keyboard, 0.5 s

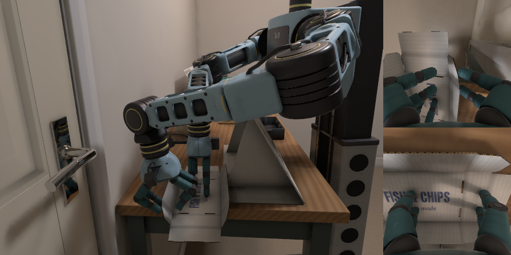R 10 346 697, 0 100 0, 7 0 100, 112, tips 18 -66 131, 19 67 131, -19 66 131, -19 -66 131. L -57 337 542, 19 98 -2, -98 19 9, 32, tips 19 24 110, 19 -23 110, -19 -25 112, -19 27 112. Base. Camera 359, -1 27 96, 100 4 0

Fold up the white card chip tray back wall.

R> x10 ring 0 -1 0 L> d37 s3 j4 z4 thumb 0 5 2 index 0 -8 4 middle 0 -7 2 ring 0 9 3
